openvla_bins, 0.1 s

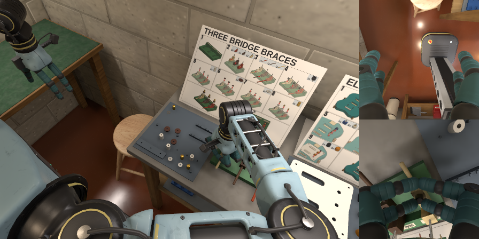R 135 116 739, -2 59 80, -51 -70 50, 0, tips 19 -6 107, 19 6 107, -19 10 109, -19 -10 109. L -404 -112 695, -2 59 81, 86 43 -29, 112, tips 19 66 131, 19 -66 131, -19 -66 131, -19 66 131. Base. Camera 1553, 2 -59 -81

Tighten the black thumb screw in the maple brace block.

128 127 129 127 134 136 0 128 128 128 128 128 128 128 128 128 128 128 128 128 128 128 128 128 128 255 128 128 128 128 128 128 128 128 128 128 128 128 128 128 128
